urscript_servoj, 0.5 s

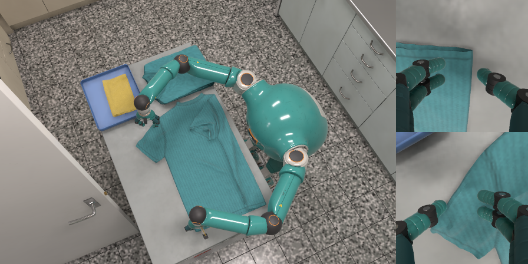R joints 120 71 -75 76 -81 98 56, 605 -298 72, 0 -1 -100, -92 40 0, 38, tips 0 -28 145, 12 27 146, -12 27 146. L joints 119 68 -72 77 98 -99 -147, 605 271 71, 0 0 -100, 100 -7 0, 39, tips 0 28 145, 12 -28 146, -12 -29 146. Torso joints 343. Base. Camera 724 538 1794, -17 -36 -92, -89 45 -1
servoj([2.0972, 1.2360, -1.3028, 1.3222, -1.4072, 1.7184, 0.9851]) # right
rq_move(178) # right
set_thumb([0.000, -0.028, 0.145]) # right
set_index([0.012, 0.027, 0.146]) # right
set_middle([-0.012, 0.027, 0.146]) # right
servoj([2.0822, 1.1931, -1.2609, 1.3462, 1.7172, -1.7256, -2.5724]) # left
rq_move(176) # left
set_thumb([0.000, 0.028, 0.145]) # left
set_index([0.012, -0.028, 0.146]) # left
set_middle([-0.012, -0.029, 0.146]) # left
set_torso([0.343])
set_base([0.000, 0.000, 0.0000])

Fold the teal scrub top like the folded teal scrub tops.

servoj([2.0415, 1.1821, -1.3196, 1.2943, -1.4368, 1.6385, 1.1573]) # right
rq_move(187) # right
set_thumb([0.000, -0.026, 0.145]) # right
set_index([0.012, 0.024, 0.146]) # right
set_middle([-0.012, 0.025, 0.146]) # right
servoj([2.0124, 1.1708, -1.2642, 1.3696, 1.6858, -1.6561, -2.5357]) # left
rq_move(207) # left
set_thumb([0.000, 0.021, 0.144]) # left
set_index([0.012, -0.022, 0.146]) # left
set_middle([-0.012, -0.023, 0.146]) # left
